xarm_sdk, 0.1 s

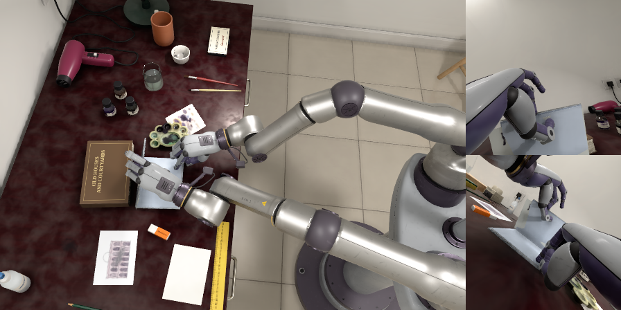R 800 -24 15, 54 28 -79, 71 36 61, 0, tips 23 49 88, 23 54 138, 6 36 98, -11 31 89. L 889 49 139, 80 -41 -44, -55 -19 -82, 34, tips 17 -13 126, 26 -89 127, 6 -36 99, -11 -31 88. Camera 587 462 1121, 5 -45 -89, -97 -23 7
right.set_servo_cartesian([799.7, -24.2, 14.6, 142.5, -0.1, 117.0])
right.set_gripper_position(0)
right.move_thumb(23.4, 48.6, 88.5)
right.move_index(22.6, 53.6, 137.6)
right.move_middle(5.5, 36.3, 98.3)
right.move_ring(-10.9, 31.0, 88.5)
left.set_servo_cartesian([889.3, 48.8, 139.1, -118.4, -22.1, -105.8])
left.set_gripper_position(271)
left.move_thumb(17.0, -12.7, 126.1)
left.move_index(26.3, -89.3, 127.2)
left.move_middle(5.5, -36.5, 98.6)
left.move_ring(-10.9, -30.6, 88.0)

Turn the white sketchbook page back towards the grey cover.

right.set_servo_cartesian([787.5, -24.0, 2.4, 143.8, -0.2, 117.2])
right.move_thumb(23.3, 48.7, 88.5)
right.move_index(21.7, 38.2, 131.0)
right.move_ring(-11.1, 31.0, 88.4)
left.set_servo_cartesian([889.6, 48.8, 139.1, -118.4, -22.2, -105.8])
left.set_gripper_position(273)
left.move_thumb(17.0, -12.5, 126.1)
left.move_index(26.2, -89.7, 127.3)
left.move_middle(5.5, -37.0, 98.5)
left.move_ring(-10.9, -30.8, 87.4)
